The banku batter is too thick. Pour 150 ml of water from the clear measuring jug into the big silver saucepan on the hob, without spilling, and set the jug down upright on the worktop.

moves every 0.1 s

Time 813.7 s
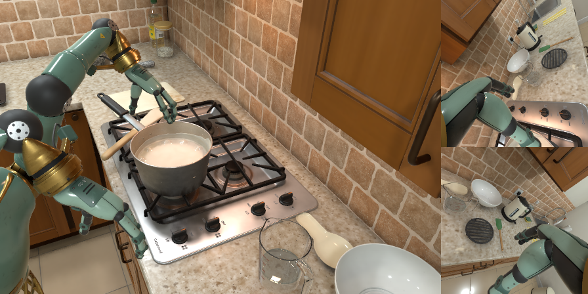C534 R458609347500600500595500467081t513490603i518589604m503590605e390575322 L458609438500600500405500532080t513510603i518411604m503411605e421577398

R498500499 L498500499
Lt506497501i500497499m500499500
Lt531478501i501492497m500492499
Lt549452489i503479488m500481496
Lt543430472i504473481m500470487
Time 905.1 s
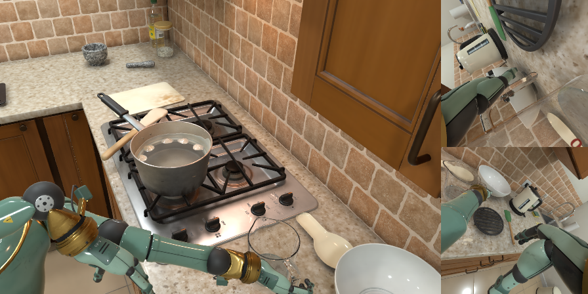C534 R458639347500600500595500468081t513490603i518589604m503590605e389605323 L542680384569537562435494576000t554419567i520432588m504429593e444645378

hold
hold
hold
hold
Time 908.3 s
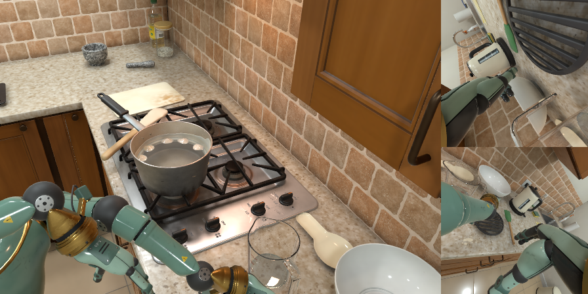C534 R458639347500600500595500468081t513490603i518589604m503590605e389605323 L534674371569537562435494576000t554419567i520432588m504429593e443633384

L486482490
L488479492e496491503
L490477493e498492505
L492476495
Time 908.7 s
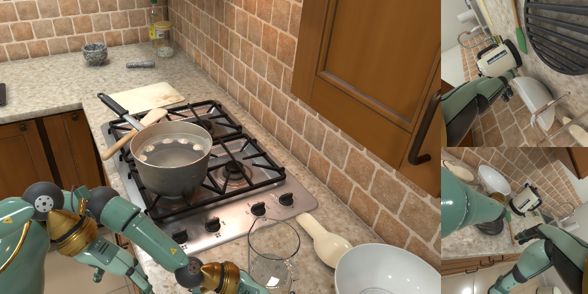C534 R458639347500600500595500468081t513490603i518589604m503590605e389605323 L530665367569537562435494576000t554419567i520432588m504429593e439628384

L493476495
L493477495
L494479497
L496483499
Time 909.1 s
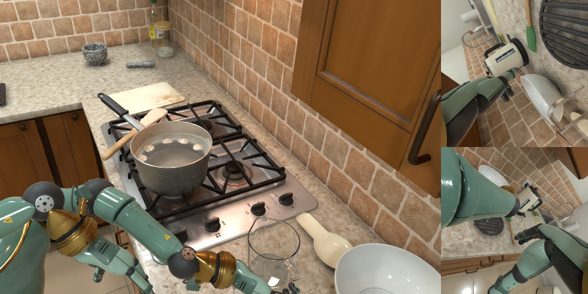C534 R458639347500600500595500468081t513490603i518589604m503590605e389605323 L528655365569537562435494576000t554419567i520432588m504429593e438624386

L497488499
L498493499
hold
hold
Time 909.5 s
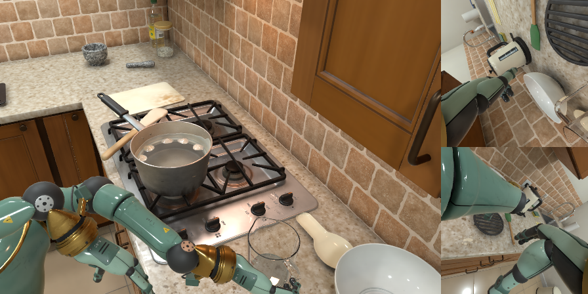C534 R458639347500600500595500468081t513490603i518589604m503590605e389605323 L528652365569537562435494576000t554419567i520432588m504429593e438624386

hold
hold
hold
L497500501
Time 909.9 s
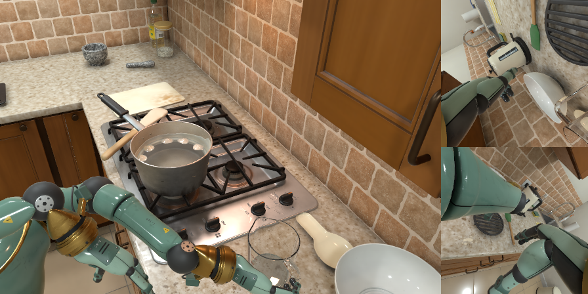C534 R458639347500600500595500468081t513490603i518589604m503590605e389605323 L528652365569537562435494576000t554419567i520432588m504429593e437624386

hold
hold
hold
hold
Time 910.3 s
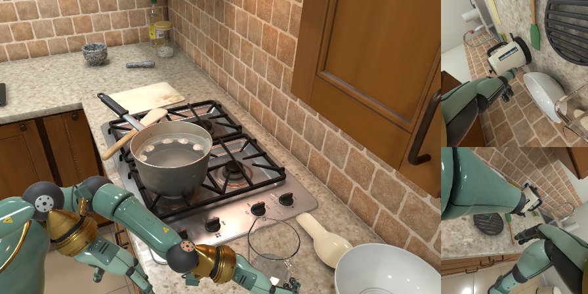C534 R458639347500600500595500468081t513490603i518589604m503590605e389605323 L527652365569537562435494576000t554419567i520432588m504429593e437623386

hold
hold
hold
hold
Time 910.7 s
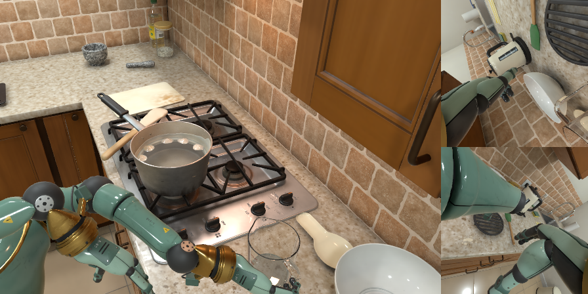C534 R458639347500600500595500468081t513490603i518589604m503590605e389605323 L527652365569537562435494576000t554419567i520432588m504429593e437623386

hold
hold
hold
hold
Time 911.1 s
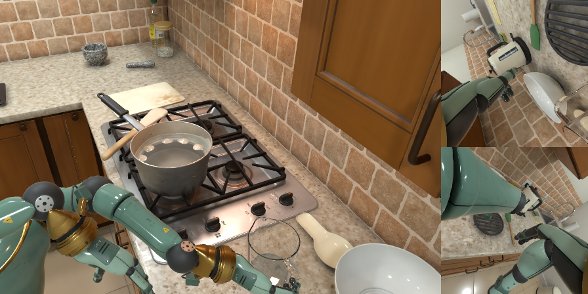C534 R458639347500600500595500468081t513490603i518589604m503590605e389605323 L527652365569537562435494576000t554419567i520432588m504429593e437623386

hold
hold
hold
hold
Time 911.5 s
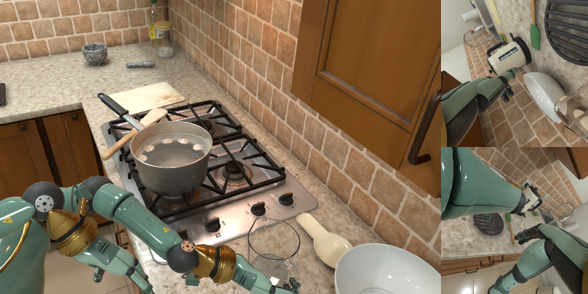C534 R458639347500600500595500468081t513490603i518589604m503590605e389605323 L527652365569537562435494576000t554419567i520432588m504429593e437623386

done
